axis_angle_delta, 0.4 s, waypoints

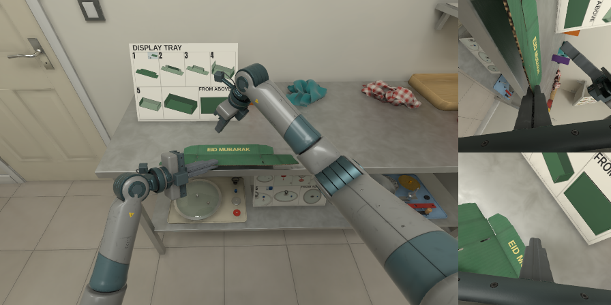R 759 35 932, 29 37 -88, 78 -63 -1, 0. L 609 51 908, 59 -73 -33, 50 1 87, 1. Base. Head 0 46. Camera 136 0 1451, 69 0 -72, 0 -100 0

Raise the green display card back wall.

right position: -0.1 3.5 -4.8; rotation: 0.47 -0.87 -0.13 0.3
left position: -1.5 0.0 -4.3; rotation: 0.01 -1.00 0.00 27.4; gripper: 0.0
base: 0.0 0.0 0.0
